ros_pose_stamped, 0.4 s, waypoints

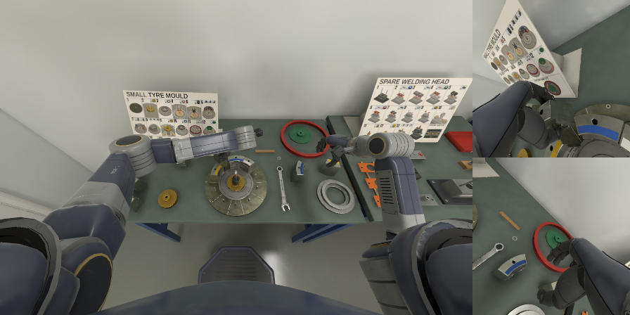R 469 -343 173, -1 0 -100, 98 17 -1, 54, tips 15 12 124, 24 81 125, 6 82 125, -10 40 66, -22 39 60. L 521 68 117, -8 19 -98, -82 -57 -4, 34, tips 14 -22 124, 25 -70 126, 9 -70 125, -10 -43 56, -22 -42 51. Base. Head 0 56. Camera 105 -1 704, 56 0 -83, 0 -100 0
right_pose: {position: {x: 0.4688, y: -0.3431, z: 0.1725}, orientation: {x: -0.643, y: -0.766, z: 0.001, w: 0.002}}
right_gripper: {position: 0.0541}
right_thumb: {thumb_x: 0.0150, thumb_y: 0.0123, thumb_z: 0.1240}
right_index: {index_x: 0.0238, index_y: 0.0811, index_z: 0.1254}
right_middle: {middle_x: 0.0063, middle_y: 0.0819, middle_z: 0.1249}
right_ring: {ring_x: -0.0101, ring_y: 0.0401, ring_z: 0.0660}
right_little: {little_x: -0.0217, little_y: 0.0393, little_z: 0.0597}
left_pose: {position: {x: 0.5210, y: 0.0681, z: 0.1172}, orientation: {x: -0.883, y: 0.457, z: 0.081, w: 0.064}}
left_gripper: {position: 0.0336}
left_thumb: {thumb_x: 0.0141, thumb_y: -0.0216, thumb_z: 0.1240}
left_index: {index_x: 0.0248, index_y: -0.0700, index_z: 0.1256}
left_middle: {middle_x: 0.0087, middle_y: -0.0705, middle_z: 0.1255}
left_ring: {ring_x: -0.0100, ring_y: -0.0431, ring_z: 0.0561}
left_little: {little_x: -0.0218, little_y: -0.0417, little_z: 0.0508}
base: {forward: 0.0000, left: 0.0000, turn_left: 0.000}
head: {pan: 0.002, tilt: 0.972}

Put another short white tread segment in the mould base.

right_pose: {position: {x: 0.4691, y: -0.3437, z: 0.1725}, orientation: {x: -0.643, y: -0.766, z: 0.001, w: 0.002}}
right_gripper: {position: 0.0538}
right_thumb: {thumb_x: 0.0150, thumb_y: 0.0126, thumb_z: 0.1240}
right_middle: {middle_x: 0.0062, middle_y: 0.0822, middle_z: 0.1253}
right_ring: {ring_x: -0.0101, ring_y: 0.0400, ring_z: 0.0661}
right_little: {little_x: -0.0216, little_y: 0.0393, little_z: 0.0598}
left_pose: {position: {x: 0.5212, y: 0.0676, z: 0.0916}, orientation: {x: -0.882, y: 0.460, z: 0.079, w: 0.063}}
left_gripper: {position: 0.0191}
left_thumb: {thumb_x: 0.0211, thumb_y: -0.0646, thumb_z: 0.1050}
left_index: {index_x: 0.0208, index_y: -0.0450, index_z: 0.1171}
left_middle: {middle_x: 0.0058, middle_y: -0.0466, middle_z: 0.1146}
left_ring: {ring_x: -0.0102, ring_y: -0.0430, ring_z: 0.0559}
left_little: {little_x: -0.0215, little_y: -0.0417, little_z: 0.0508}
